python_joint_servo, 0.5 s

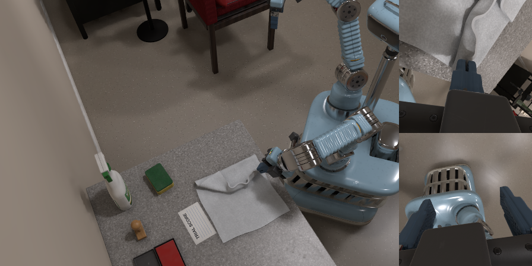R joints -32 13 -10 59 -18 115 15, 424 -202 961, 0 0 -100, 0 -100 0, 94. L joints 36 -14 -12 69 15 92 27, 295 524 974, 57 -10 -82, 80 -19 58, 2. Torso joints 254. Camera 166 1154 2188, 26 -48 -84, -94 -34 -10
right.servo_j([-0.556, 0.226, -0.170, 1.025, -0.316, 2.011, 0.270])
right.gripper.move(0.094)
left.servo_j([0.637, -0.249, -0.211, 1.205, 0.259, 1.608, 0.473])
left.gripper.move(0.002)
torso.move(0.254)

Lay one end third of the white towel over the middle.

left.servo_j([0.643, -0.350, -0.333, 1.430, 0.395, 1.420, 0.393])
left.gripper.move(0.000)
